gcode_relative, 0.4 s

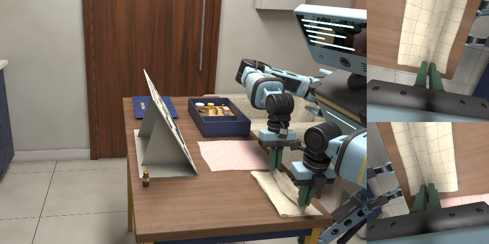R 410 33 39, 0 14 -99, 100 -1 0, 7. L 415 240 38, 0 -14 -99, -100 1 -1, 7. Base. Camera 931 1035 589, -19 -92 -35, -98 18 4

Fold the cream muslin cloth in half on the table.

T1 G91 G1 X-4.8 Y0.8 Z-12.3 A0.0 B0.0 C0.0 S5.9
T2 G91 G1 X-3.9 Y0.5 Z-11.9 A0.0 B0.0 C0.0 S5.5
